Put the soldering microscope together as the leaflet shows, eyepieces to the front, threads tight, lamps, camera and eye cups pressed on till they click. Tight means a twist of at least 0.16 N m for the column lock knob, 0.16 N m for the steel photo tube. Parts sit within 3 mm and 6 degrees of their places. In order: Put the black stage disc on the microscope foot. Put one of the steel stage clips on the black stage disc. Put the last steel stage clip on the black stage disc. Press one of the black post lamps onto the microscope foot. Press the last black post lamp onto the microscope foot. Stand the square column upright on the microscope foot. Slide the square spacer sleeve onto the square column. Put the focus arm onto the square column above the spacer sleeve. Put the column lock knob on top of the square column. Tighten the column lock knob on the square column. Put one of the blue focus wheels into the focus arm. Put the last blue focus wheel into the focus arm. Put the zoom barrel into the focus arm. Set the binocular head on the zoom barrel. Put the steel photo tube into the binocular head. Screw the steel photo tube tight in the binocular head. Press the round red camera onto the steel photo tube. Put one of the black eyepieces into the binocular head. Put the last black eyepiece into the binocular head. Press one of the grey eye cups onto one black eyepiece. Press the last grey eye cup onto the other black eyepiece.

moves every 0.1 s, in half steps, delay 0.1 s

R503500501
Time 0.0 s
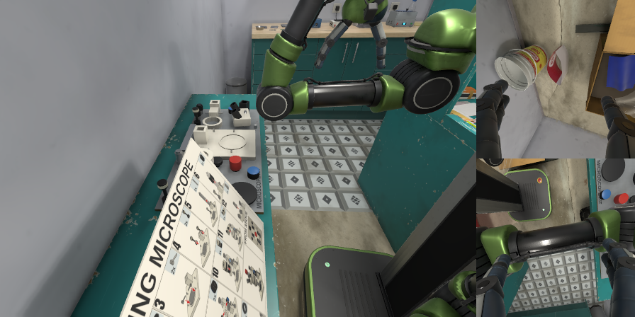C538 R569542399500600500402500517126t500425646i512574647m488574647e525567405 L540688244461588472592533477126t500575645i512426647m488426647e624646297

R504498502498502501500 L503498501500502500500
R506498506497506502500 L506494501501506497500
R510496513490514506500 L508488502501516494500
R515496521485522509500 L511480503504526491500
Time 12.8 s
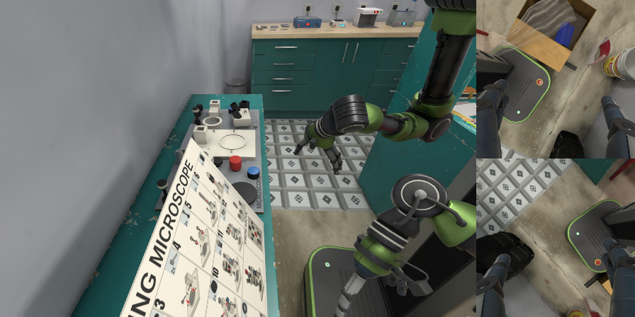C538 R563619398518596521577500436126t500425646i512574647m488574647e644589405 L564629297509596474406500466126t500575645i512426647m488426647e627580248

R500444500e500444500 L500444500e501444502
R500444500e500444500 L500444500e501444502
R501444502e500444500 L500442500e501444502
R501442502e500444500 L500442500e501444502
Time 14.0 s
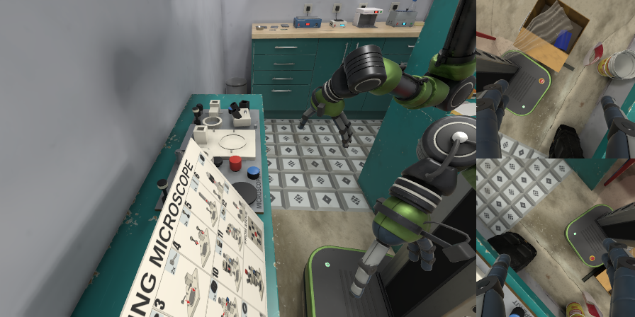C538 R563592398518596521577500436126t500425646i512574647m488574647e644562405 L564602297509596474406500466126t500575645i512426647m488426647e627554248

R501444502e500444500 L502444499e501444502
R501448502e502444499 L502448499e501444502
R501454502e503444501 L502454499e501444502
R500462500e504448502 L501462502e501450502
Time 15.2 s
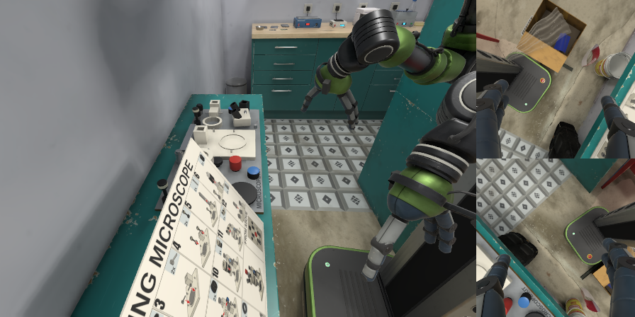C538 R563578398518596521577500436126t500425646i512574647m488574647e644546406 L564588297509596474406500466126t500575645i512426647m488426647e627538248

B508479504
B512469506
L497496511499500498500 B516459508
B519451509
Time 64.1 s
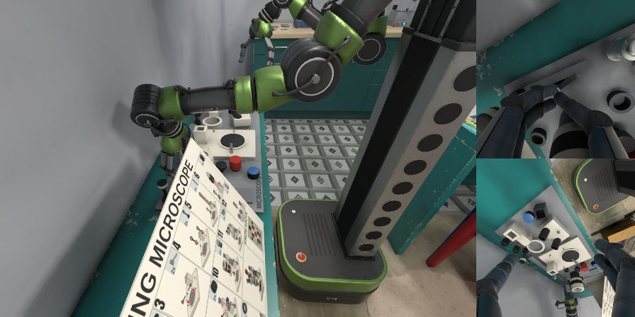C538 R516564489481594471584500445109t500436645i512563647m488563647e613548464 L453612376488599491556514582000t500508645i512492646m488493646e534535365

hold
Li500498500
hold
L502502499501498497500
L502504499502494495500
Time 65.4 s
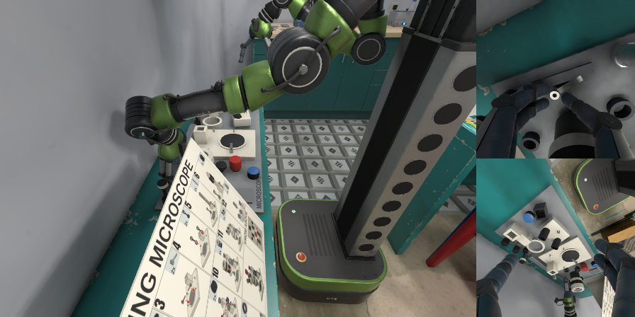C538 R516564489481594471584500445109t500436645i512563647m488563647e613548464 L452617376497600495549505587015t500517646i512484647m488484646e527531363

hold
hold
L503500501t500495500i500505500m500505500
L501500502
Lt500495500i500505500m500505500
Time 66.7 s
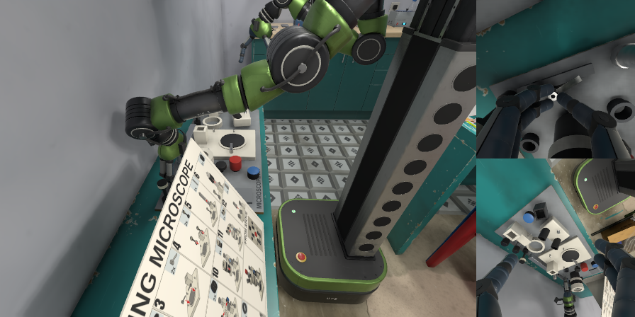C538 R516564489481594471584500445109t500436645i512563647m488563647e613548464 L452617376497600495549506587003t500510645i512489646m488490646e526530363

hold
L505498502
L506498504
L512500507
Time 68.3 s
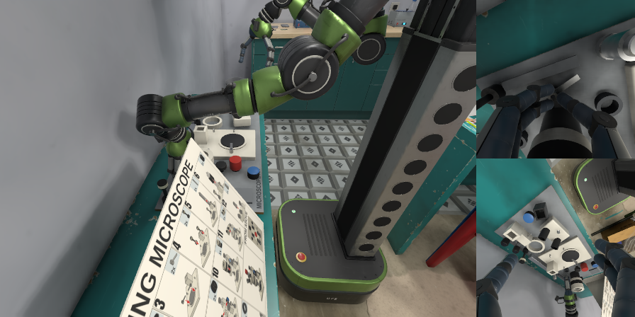C538 R516564489481594471584500445109t500436645i512563647m488563647e613548464 L457617380497600495549506587003t500510645i512489646m488491645e532534365

hold
Lt500498500i500502500m500501500
L502500499t500499500i500501500m500500501
Lt500502500i500498500m500498500
Lt500503500i500497500m500497500
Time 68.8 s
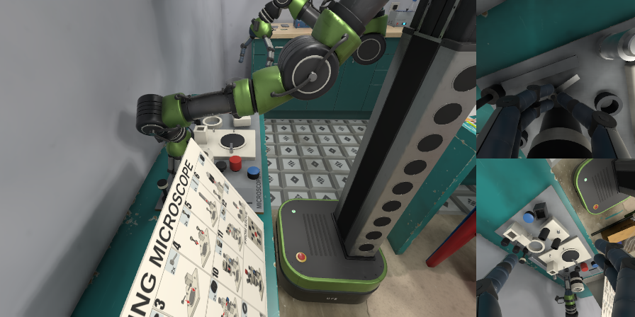C538 R516564489481594471584500445109t500436645i512563647m488563647e613548464 L457617380497600495549506587003t500510645i512489646m488490646e532534365

Lt500504500i500496500m500496500
Lt500507500i500493500m500492500
Lt500507500
Lm500495500
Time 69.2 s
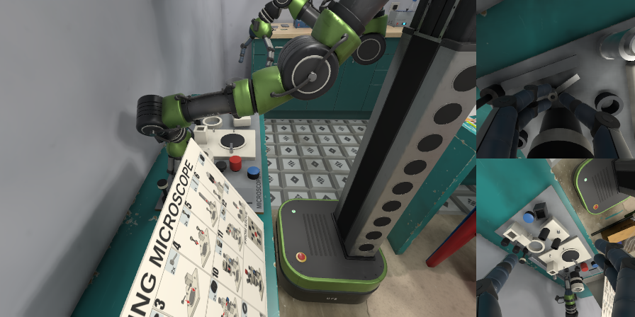C538 R516564489481594471584500445109t500436645i512563647m488563647e613548464 L457618380497600495549505587012t500515645i512485646m488486646e532534365

Lm500497501
hold
hold
L500500500499498498500t500501500
L499502498496494497500
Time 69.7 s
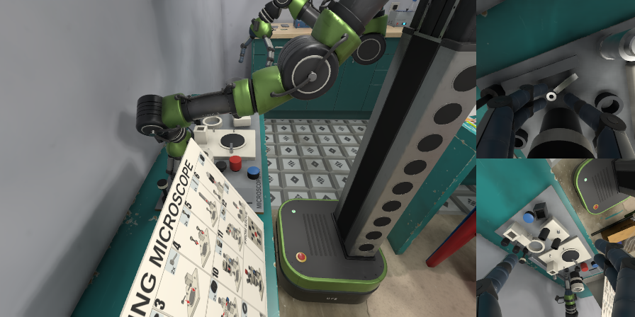C538 R516564489481594471584500445109t500436645i512563647m488563647e613548464 L457618380497600495549505587022t500520645i512481646m488480647e532534365

L499504498496490495500
L500504496495486494500
L500504496495488494500
L499502498496490495500
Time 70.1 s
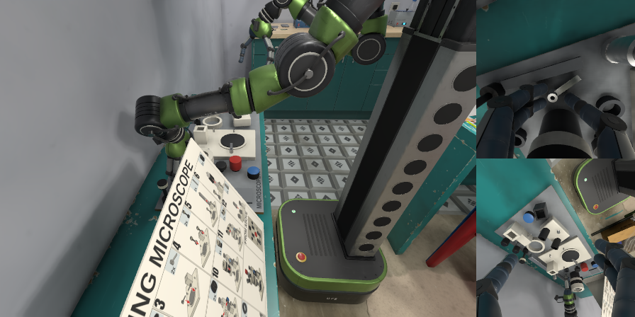C538 R516564489481594471584500445109t500436645i512563647m488563647e613548464 L456618380500600493544506590023t500521645i512481646m488480647e531533365

L499500498
hold
hold
hold
Lt500496500i500504500m500505500
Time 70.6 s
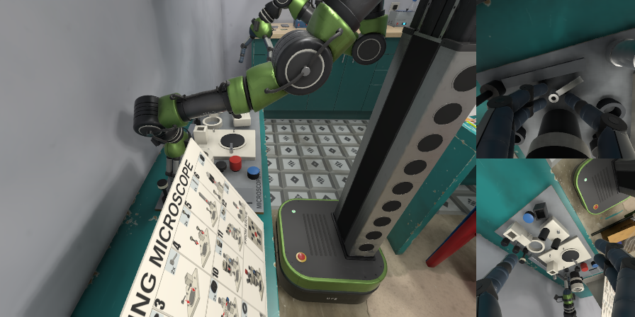C538 R516564489481594471584500445109t500436645i512563647m488563647e613548464 L456618380502600492541507591023t500521645i512481646m488480647e529532365

hold
Lt500496500i500504500m500505500
Lt500495500i500504500m500505500
Li500504500m500505500
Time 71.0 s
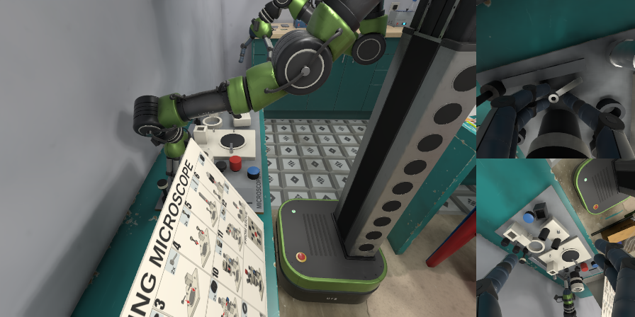C538 R516564490481594471584500445109t500436645i512563647m488563647e613548464 L456618380502600492541507591016t500518645i512484646m488485647e529532365

Lt500495500i500504500m500505500
Lt500495500i500504500m500505500
Lt500495500i500504500m500505500
L502496499t500495500i500504500m500506500
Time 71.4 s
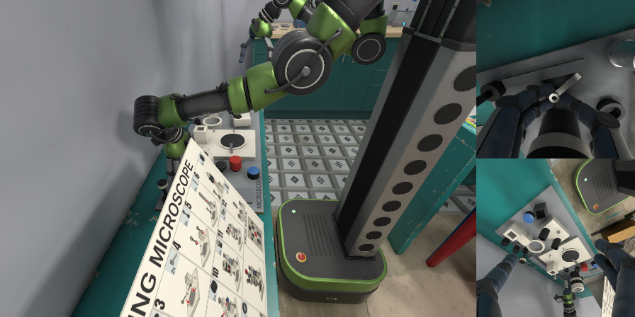C538 R516564490481594471584500445109t500436645i512563647m488563647e613548464 L456618380502600492541507591007t500514646i512489646m488491647e529532365

L502486499t500498499i500501500m500501499
L501472502499504503500t500495497i500503498m500502498
L498460505499510507500t500495497i500504498m500502498
L497458508499520512500t500494498i500505498m500503499
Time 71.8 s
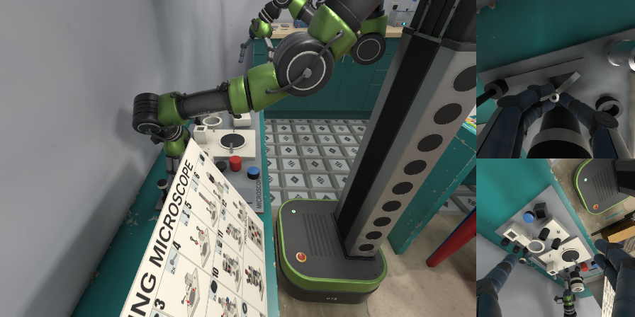C538 R516564489481594471584500445109t500436645i512563647m488563647e613548464 L456616380501600491542507591003t500512645i512489647m488493646e530533365

L495462509497530517500
L496470511494538520500t500496499i500506498
L498476514495542522500
L503482516495544522500
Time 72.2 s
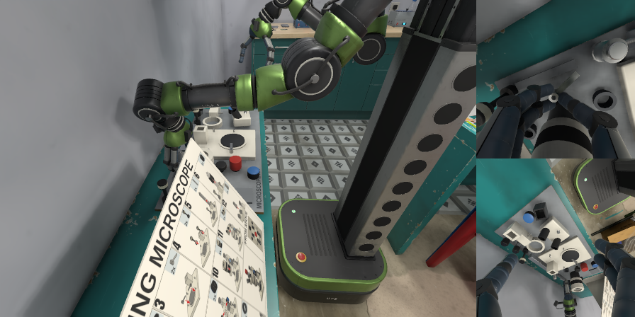C538 R516564489481594471584500445109t500436645i512563647m488563647e613548464 L455611381491599490555513583003t500511645i512490646m488494646e534536366

L505482520496546524500t500497499i500504499m500501500
L509486520495546522500
L513488523495546522500
L516492524494546520500i500505498m500502499
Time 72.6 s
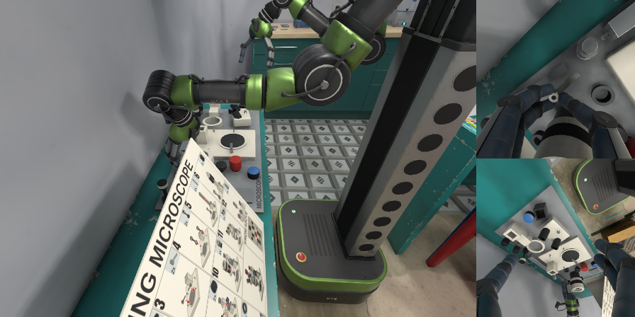C538 R516564489481594471584500445109t500436645i512563647m488563647e613548464 L455608384476597492571523566003t500512645i512489647m488493647e541539368

L516494524496546520500
L517492525495548518500
L519494526495548518500
L522494527495548518500
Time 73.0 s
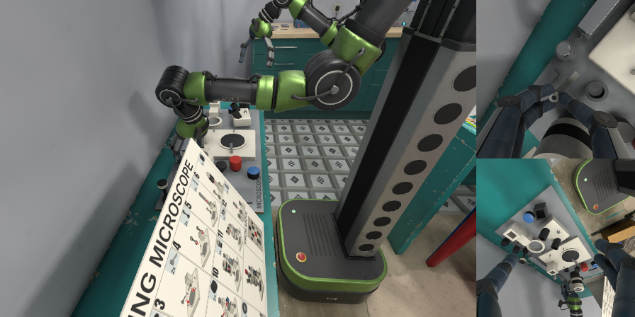C538 R516564489481594471584500445109t500436645i512563647m488563647e613548464 L457607388464593497583533546003t500512645i512490647m488494646e547542369

L525494528495548518500
L527492529495548518500
L527492529494548516500
L529494528493548514500
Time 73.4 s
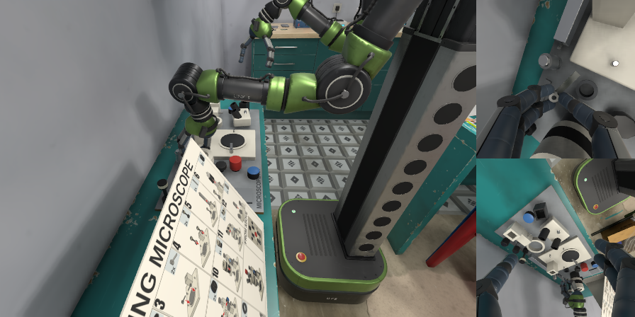C538 R516564490481594471584500445109t500436645i512563647m488563647e613548464 L460606393456590506588542522003t500512645i512490647m488494646e553545369

L527496529493548514500
L526498527495548513500
L527496529495548513500
L527496529494548512500
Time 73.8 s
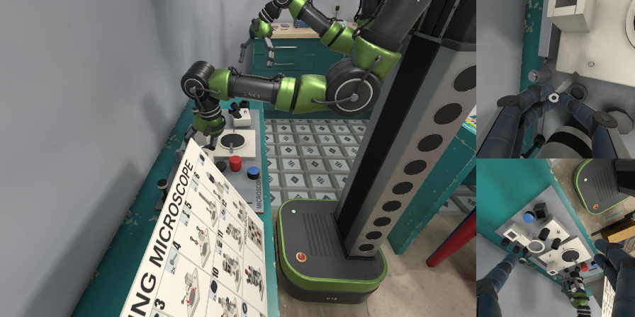C538 R516564490481594471584500445109t500436645i512563647m488563647e613548464 L464606398452586515587549497003t500512645i512490647m488494646e559547369

L527496529493550512500
L528496531493550512500
L527494529493550512500
L525494530492550511500
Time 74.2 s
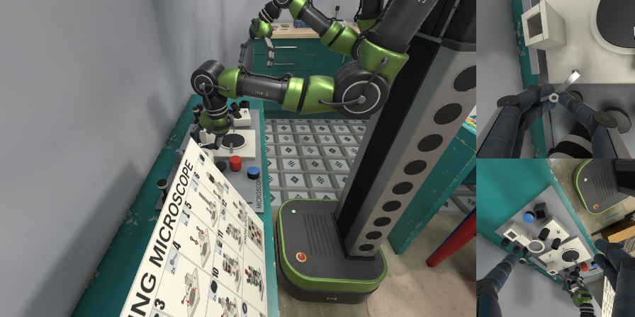C538 R516564490481594471584500445109t500436645i512563647m488563647e613548464 L468605403452584525579554472003t500512645i512490647m488494646e564548369

L525494530492550511500
L525494530492548511500
L526494532491548509500
L523494525493540508500
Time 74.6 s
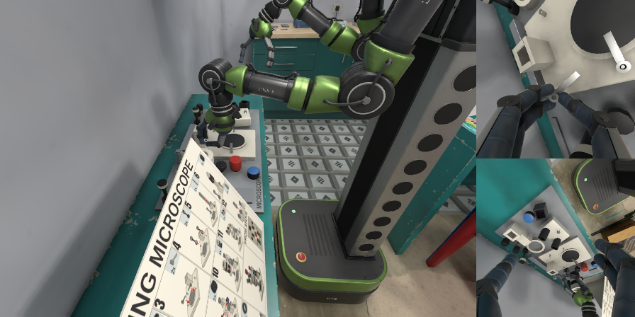C538 R516564490481594471584500445109t500436645i512563647m488563647e613548464 L472604408455582534566557450003t500512645i512490647m488494646e567549369

L517496516495528504500
L508498507
hold
Lt500497499i500505498m500501500
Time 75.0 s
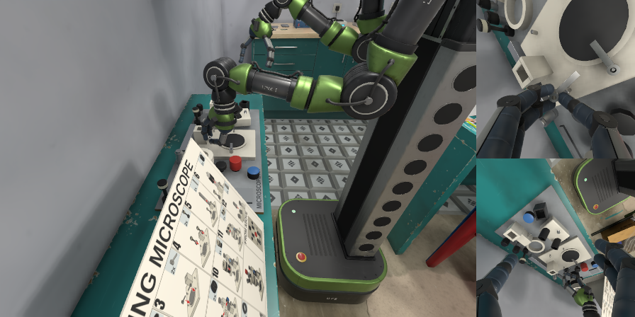C538 R516564490481594471584500445109t500436645i512563647m488563647e613548464 L474604411458582539556557439003t500512645i512490647m488494646e569549369

hold
hold
L509496509497514504500
L517496521494530505500
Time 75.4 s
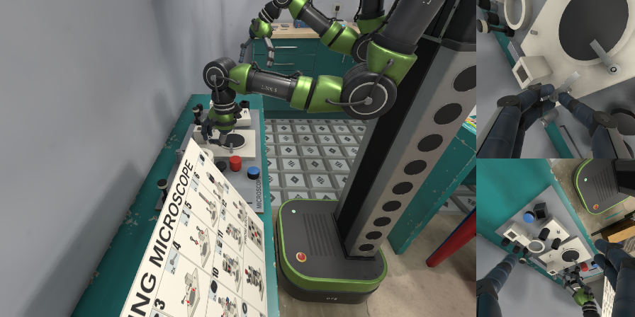C538 R516564490481594471584500445109t500436645i512563647m488563647e613548464 L474604411459582539555557439003t500512645i512490646m488493647e569549369

L521496530490542507500
L524496533488546508500
L522496532488548508500
L521496530488548508500
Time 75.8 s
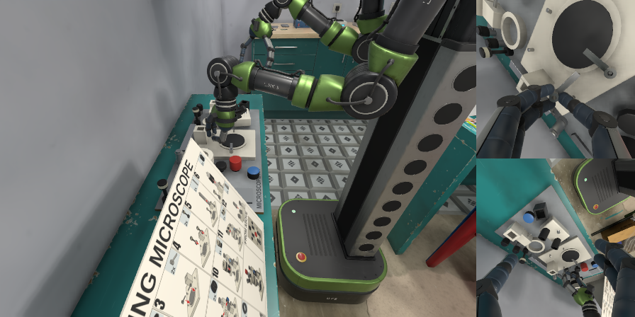C538 R516564490481594471584500445109t500436645i512563647m488563647e613548464 L477603415464583543539555426003t500512645i512490646m488493647e569549370

L521496530486550507500
L521496530486550507500
L522496532486548507500
L519498531486548507500
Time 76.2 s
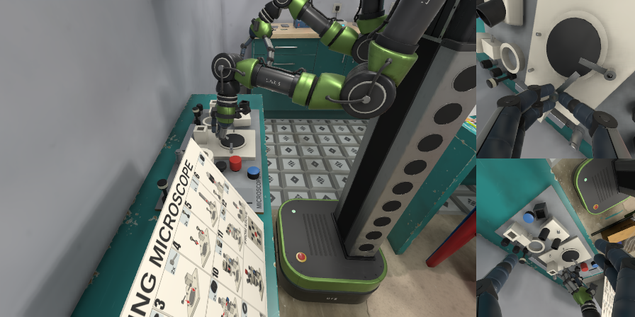C538 R516564490481594471584500445109t500436645i512563647m488563647e613548464 L481603420473585545515550415003t500512645i512490646m488493647e570549371

L517498532486548507500
L516498530485548505500
L516498530483548506500
L516498530483548506500
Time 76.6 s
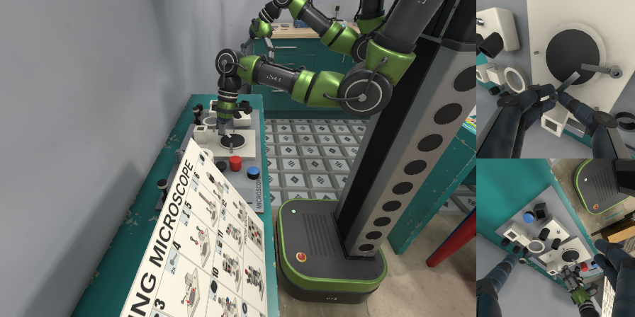C538 R516564490481594471584500445109t500436645i512563647m488563647e613548464 L483603425482588544490543410003t500512645i512490646m488493647e569549372

L516500530482548504500
L515500531482548504500
L515502531482548504500
L515504532480546505500
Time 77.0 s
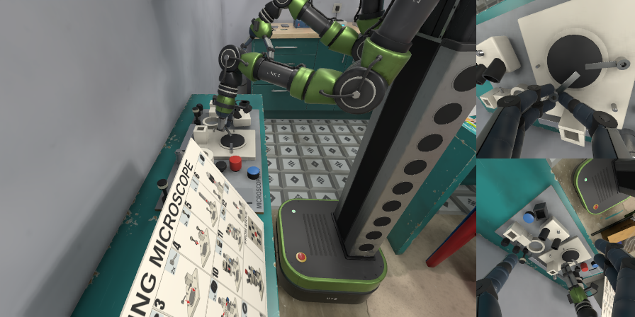C538 R516564490481594471584500445109t500436645i512563647m488563647e613548464 L486603430491592539466533412003t500512645i512490646m488493647e568548375

L517504532480546505500
L516504530480546505500
L516506528480546505500
L516506528479546503500
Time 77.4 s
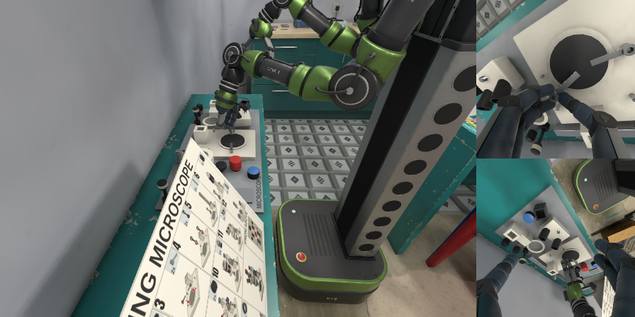C538 R516564490481594471584500445109t500436645i512563647m488563647e613548464 L488604435497595530443523421003t500512645i512490646m488493647e567548378

L516508528479546503500
L517508527478546504500
L517508525478544504500
L515508522479542503500
